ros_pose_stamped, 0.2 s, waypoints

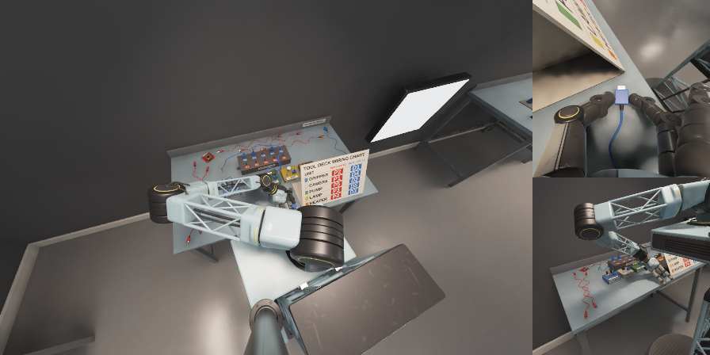R 341 -144 873, -43 -54 -72, -80 60 2, 22, tips 0 -22 176, 30 115 165, 0 22 178, -30 113 166. Camera 3 176 1887, 49 -21 -85, -40 -92 0
pose: {position: {x: 0.3415, y: -0.1441, z: 0.8731}, orientation: {x: 0.420, y: -0.827, z: 0.157, w: 0.338}}
gripper: {position: 0.0215}
thumb: {thumb_x: 0.0000, thumb_y: -0.0223, thumb_z: 0.1758}
index: {index_x: 0.0303, index_y: 0.1150, index_z: 0.1652}
middle: {middle_x: 0.0000, middle_y: 0.0225, middle_z: 0.1783}
ring: {ring_x: -0.0303, ring_y: 0.1135, ring_z: 0.1657}

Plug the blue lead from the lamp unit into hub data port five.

pose: {position: {x: 0.3416, y: -0.1440, z: 0.8740}, orientation: {x: 0.420, y: -0.828, z: 0.156, w: 0.338}}
gripper: {position: 0.0065}
thumb: {thumb_x: 0.0000, thumb_y: -0.0189, thumb_z: 0.1746}
index: {index_x: 0.0303, index_y: 0.1151, index_z: 0.1644}
middle: {middle_x: 0.0000, middle_y: 0.0181, middle_z: 0.1771}
ring: {ring_x: -0.0303, ring_y: 0.1109, ring_z: 0.1677}
